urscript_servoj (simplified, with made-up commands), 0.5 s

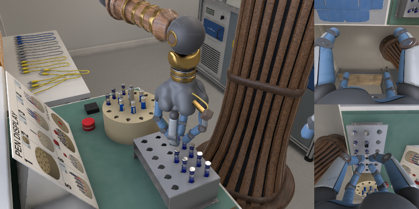R joints 33 85 -91 98 85 -90 144, 693 -95 993, -1 -1 -100, 18 -98 1, 23, tips 0 -21 179, 21 0 178, 0 21 179, -21 -1 179. L joints 53 101 -87 98 101 -91 148, 701 295 1147, 0 0 -100, 20 -98 0, 195, tips 0 110 179, 110 0 179, 0 -110 179, -110 0 179. Torso joints 348. Camera 1229 142 1482, -72 -41 -56, -50 87 1
right: servoj([0.5771, 1.4891, -1.5950, 1.7047, 1.4896, -1.5690, 2.5179])
right: rq_move(226)
right: set_thumb([0.000, -0.021, 0.179])
right: set_index([0.021, 0.000, 0.178])
right: set_middle([0.000, 0.021, 0.179])
right: set_ring([-0.021, -0.001, 0.179])
left: servoj([0.9176, 1.7658, -1.5136, 1.7169, 1.7697, -1.5936, 2.5805])
left: rq_move(0)
left: set_thumb([0.000, 0.110, 0.179])
left: set_index([0.110, 0.000, 0.179])
left: set_middle([0.000, -0.110, 0.179])
left: set_ring([-0.110, 0.000, 0.179])
set_torso([0.348])

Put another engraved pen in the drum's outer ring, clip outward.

right: servoj([0.5751, 1.4221, -1.6417, 1.6878, 1.4076, -1.5150, 2.5110])
right: rq_move(225)
right: set_ring([-0.021, -0.001, 0.178])
left: servoj([0.9177, 1.7662, -1.5125, 1.7158, 1.7708, -1.5941, 2.5794])
